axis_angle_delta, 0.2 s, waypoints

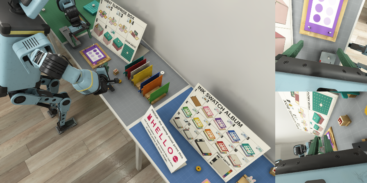R 381 -432 108, 66 71 -27, -3 -34 -94, 19. L 392 -104 64, 0 -26 -97, -100 0 0, 110. Base. Camera 7 -1226 1168, 33 42 -84, 79 -61 0

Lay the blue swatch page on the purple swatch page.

right position: -0.1 -3.5 0.3; rotation: -0.32 -0.82 -0.48 9.0
left position: 0.0 0.0 0.0
